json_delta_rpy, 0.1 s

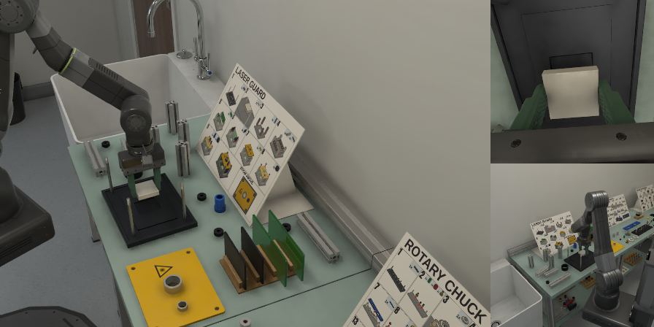R 353 -320 957, 0 1 -100, -94 35 0, 56. Base. Camera -377 -1413 1923, 59 58 -57, 70 -72 -1

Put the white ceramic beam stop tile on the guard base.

{"arm": {"position": {"x": 0.0, "y": 0.7, "z": -9.3}, "grip": 0.41}}
